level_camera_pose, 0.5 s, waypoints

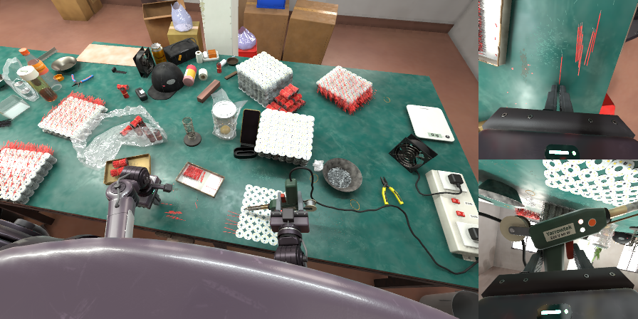R 168 675 277, 16 23 96, -95 30 9, 54. L -325 805 309, -1 100 1, -18 0 -98, 5. Base. Head 12 58. Camera 1567, 0 85 53, 100 0 0
R542669319516523596405530509054 L419701327499600501482500402005 B500500500 E500500

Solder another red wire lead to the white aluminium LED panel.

R542669319516522596405530509045 L424701326500600500482500402007
